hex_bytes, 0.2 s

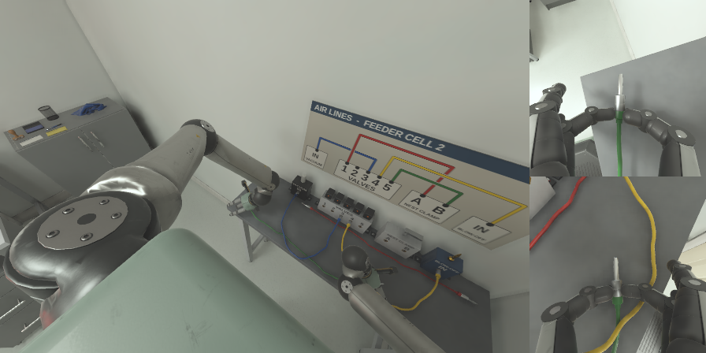R 395 773 160, 53 84 -11, -5 -10 -99, 8, tips 0 -14 128, 23 75 146, 0 11 131, -23 84 143. L -98 766 511, -37 84 41, 84 11 52, 8, tips 0 15 128, 23 -78 145, 0 -10 131, -23 -83 142. Base. Camera 805, 0 74 67, 100 0 0

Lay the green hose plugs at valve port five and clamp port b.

83B7C97A3877804711FFF8008008008008287ED8008008008007FA8027436F06E076981C90FFFF8007E87F480080080080081B7E7800829812800800800
